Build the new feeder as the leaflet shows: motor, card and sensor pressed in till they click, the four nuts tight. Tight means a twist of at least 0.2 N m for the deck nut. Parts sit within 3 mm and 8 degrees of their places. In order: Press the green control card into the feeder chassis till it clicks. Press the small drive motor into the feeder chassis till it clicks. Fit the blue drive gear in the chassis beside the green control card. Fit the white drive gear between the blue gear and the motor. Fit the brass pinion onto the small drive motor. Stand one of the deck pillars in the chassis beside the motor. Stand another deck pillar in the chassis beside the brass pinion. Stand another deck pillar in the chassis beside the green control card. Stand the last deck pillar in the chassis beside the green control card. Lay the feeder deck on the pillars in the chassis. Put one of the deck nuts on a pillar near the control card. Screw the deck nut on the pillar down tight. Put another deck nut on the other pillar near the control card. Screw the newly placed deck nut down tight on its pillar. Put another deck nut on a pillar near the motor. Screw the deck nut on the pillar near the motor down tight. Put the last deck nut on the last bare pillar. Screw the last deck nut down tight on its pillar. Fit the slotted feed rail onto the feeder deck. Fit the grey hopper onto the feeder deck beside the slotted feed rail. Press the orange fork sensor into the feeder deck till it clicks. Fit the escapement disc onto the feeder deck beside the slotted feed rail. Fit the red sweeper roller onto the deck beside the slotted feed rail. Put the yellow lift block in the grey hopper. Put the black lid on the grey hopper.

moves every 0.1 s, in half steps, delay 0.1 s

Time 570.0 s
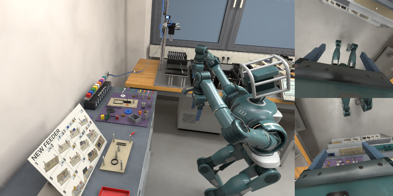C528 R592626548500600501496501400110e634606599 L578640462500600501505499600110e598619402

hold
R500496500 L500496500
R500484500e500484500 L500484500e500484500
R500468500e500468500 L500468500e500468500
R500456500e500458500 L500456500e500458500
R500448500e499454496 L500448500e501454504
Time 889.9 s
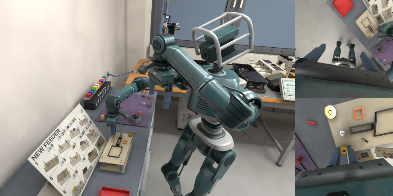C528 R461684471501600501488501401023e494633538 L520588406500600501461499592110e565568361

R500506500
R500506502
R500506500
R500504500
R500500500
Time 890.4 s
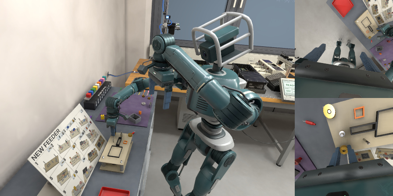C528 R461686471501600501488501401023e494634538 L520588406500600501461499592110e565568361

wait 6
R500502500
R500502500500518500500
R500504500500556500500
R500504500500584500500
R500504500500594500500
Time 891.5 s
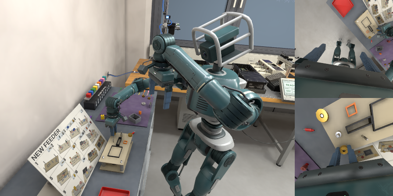C528 R461686471501600501462501407023e495634538 L520588406500600501461499592110e565568361

R500504500500598500500
R500504502500596500500
R502504502500596498500
R502502502500596498500
R502502502502598498500
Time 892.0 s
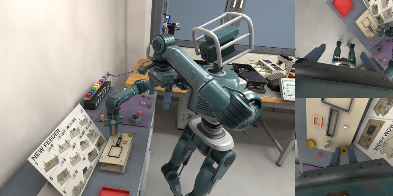C528 R461686470501600500404501471023e496638537 L520589406500600501461499592110e565568361

R502504502502596498500
R503504504502596498500
R505504503502596498500
R505504503502598498500
R505504503502598498500
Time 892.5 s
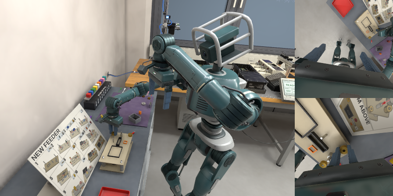C528 R460686470501600499417501556023e498641535 L520589406500600501461499592110e565568361

R506504501500596498500
R506504501500594498500
R506504501499596496500
R506504501499594496500
R506504501500564498500
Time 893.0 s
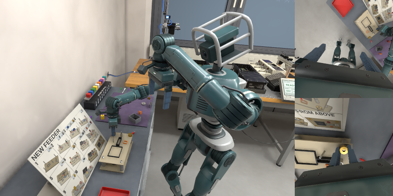C528 R459686471500600498492502600023e500646533 L520589406500600501461499592110e565568361

R506504499500526498500
hold
hold
R500500500500500500500
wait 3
R500500500500500500514
R500500500500500500509
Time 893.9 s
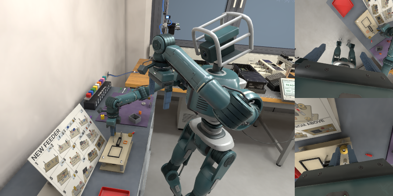C528 R459686471499600498513502599023e501647533 L520588406500600501461499592110e565568361

hold
hold
hold
R502500500500472498500
R506504499500430498500
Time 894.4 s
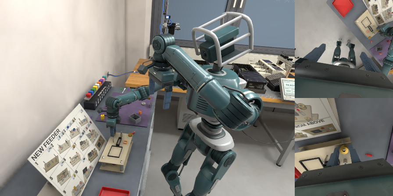C528 R459686471499600498510502599032e501647533 L520588406500600501461499592110e565568361

R504504499500402500500
R502502500500394500500
R500498500500394500500
R500500500500396500500
R500500500500396500500
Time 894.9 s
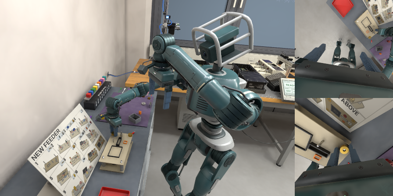C528 R460687470501600499428502570032e498642535 L520588406500600501461499592110e565568361

R500500500500394500500e495488507
R500500500498394500500
R500500500498396500500
R500500502500396500500
R500500500500396500500
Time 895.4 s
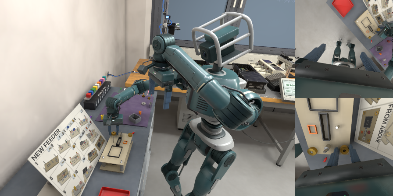C528 R461687470502600500402501479032e496637537 L520588406500600501461499592110e565568361

R500498500500394500500
R500500500500394500500
R500500500500396500500
R500500500500396500500
R500500500498422500500
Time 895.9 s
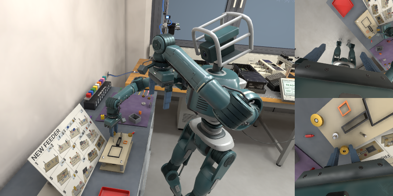C528 R462687471501600501463502407032e494633538 L520588406500600501461499592110e565568361

R500500500500464500500
hold
R500500498500500500486
R500500500
hold
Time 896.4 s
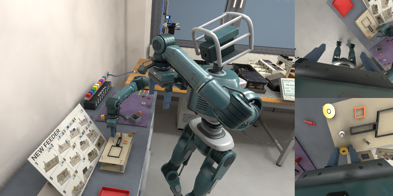C528 R461687471500600501488501401026e493631538 L520588406500600501461499592110e565568361

hold
hold
R500500500500528500500
R500500500500570500500e506516497
R500500500500596500500
R500500500500604500500
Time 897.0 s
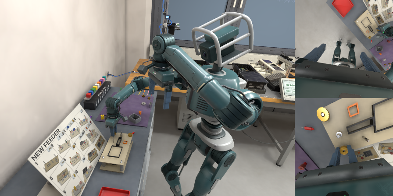C528 R461687471501600501464501407023e494633538 L520589406500600501461499592110e565568361

R500500500500606500500
R502500502500606498500
R502500502500606498500
R502500502500604500500
R502500502502606500500
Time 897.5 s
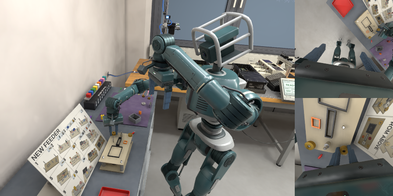C528 R461687470502600500403501477023e496637537 L520589406500600501461499592110e565568361

R504500501502606498500e511522492
R504500501500606498500e513524491
R504500501500606498500
R504500501502604498500
R506500501502604498500
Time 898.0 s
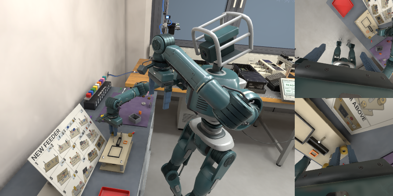C528 R460687470501600498427502568023e498642535 L520588406500600501461499592110e565568361

R506500501500606498500
R506500501500604498514
R506500501500576498509
R504500499500536498500
hold
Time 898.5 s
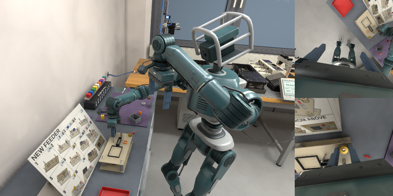C528 R460687471500600498509502600035e501646533 L520588406500600501461499592110e565568361

hold
R500500500500472500500
R500500500500430500500
R498500500500404500500
R500500500500396500500
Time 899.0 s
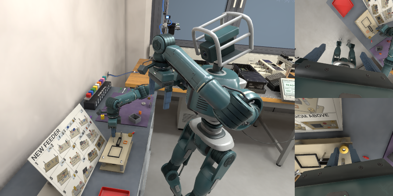C528 R460687470501600498488502599032e500645534 L520588406500600501461499592110e565568361

R500500500498394500500
R500500502498396500500
R500500502500394500500
R500498500500394500500
R500500500498394500500
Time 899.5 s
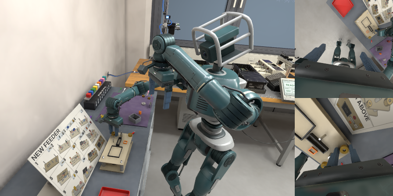C528 R461687470502600499411502546032e497639536 L520588406500600501461499592110e565568361

R500500500498396500500
R500500500500396500500
R498500500500394502500
R500500500498394500500e496492503
R500500500500394500500
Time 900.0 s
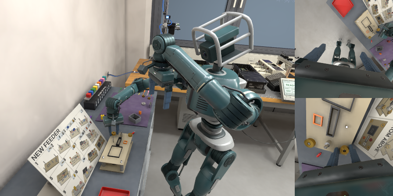C528 R461687470501600501412501452032e495634538 L520588406500600501461499592110e565568361

R500500500500396500500
R500500500500396500500
R500500500500422500500
R500500500500464500500
hold
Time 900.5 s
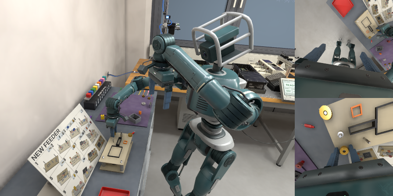C528 R461687471500600501484501401032e494631539 L520588406500600501461499592110e565568361

R500500500500500500486
hold
hold
hold
hold
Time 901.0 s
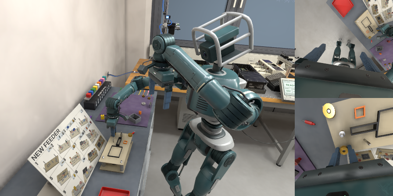C528 R461687471500600501488501401024e493631539 L520588406500600501461499592110e565568361

R500500500500528500500
R500500500500570500500
R500500500500598500500
R500500500500604500500
R500500502500604500500
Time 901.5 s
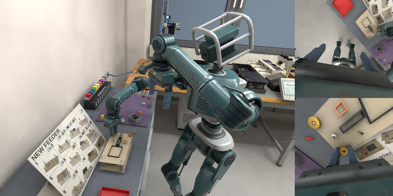C528 R461687470501600501439501420024e494632538 L520588406500600501461499592110e565568361

R502500502500606498500
R502500502500606498500
R502500502502604500500e509522494
R502500502502606498500
R502500502500606498500
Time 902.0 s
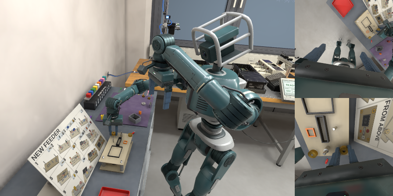C528 R461687470501600499400501496024e496637537 L520589406500600501460499592110e565568361

R504500501500606500500
R504500501502604498500
R504500501502604498500
R504500501500604498500
R504500501500606498500e512524489
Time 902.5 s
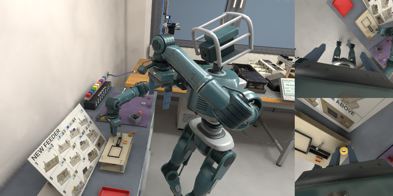C528 R460687470501600498450502586024e498641536 L520589406500600501461499592110e565568361

R504500499502604498500e514526487
R504500499502578500500
R502500500500538500500
hold
hold
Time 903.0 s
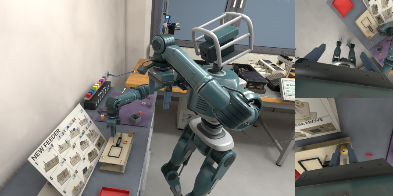C528 R459687471500600498513502599023e500646534 L520589406500600501461499592110e565568361

R502500500500498498515
R502500500500498498509
hold
R502500500500500500500
hold
hold
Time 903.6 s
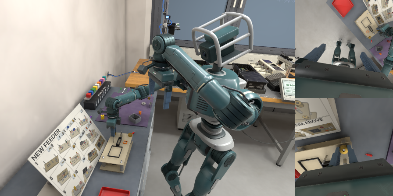C528 R459687471500600498513502599023e500646533 L520588406500600501461499592110e565568361

hold
R500500500500472500500
R500500500500430500500
R500498500500402500500
R498498500498396500500
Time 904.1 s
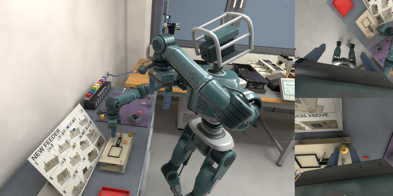C528 R460687470501600498488502599032e499644534 L520588406500600501461499592110e565568361

R500500500498396500500
R500500500498396500500
R500500500500396500500
R500500500500394502500
R500500500498394500500
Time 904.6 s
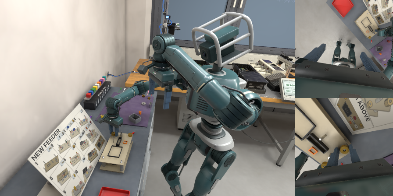C528 R461687470502600499411502546032e496639537 L520588406500600501461499592110e565568361

R500500500498394500500e496490503
R500498500500396500500
R500500500500394500500
R498500500500394500500
R500500500500396500500
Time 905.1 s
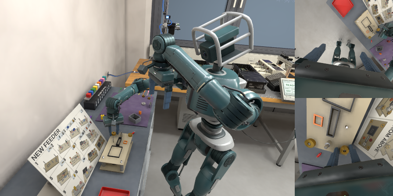C528 R461687470502600500413502452032e495635538 L520588406500600501461499592110e565568361

R500500500498396500500
R500500500498396500500
R500500500500420500500
R500500500500464500500
R500500500
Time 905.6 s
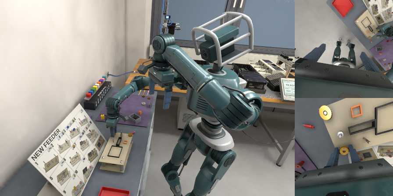C528 R461687471501600501484501401032e493631539 L520588406500600501461499592110e565568361

R500500500500500500486
hold
hold
hold
hold
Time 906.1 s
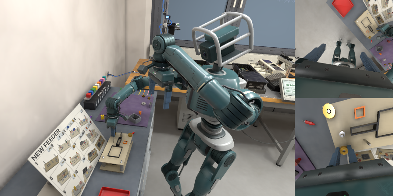C528 R461687471501600501488501401023e493631539 L520588406500600501461499592110e565568361

R500500500500528500500
R500500500500570500500
R500500500500596500500
R500500500500602500500
R500500502502606500500e507520497
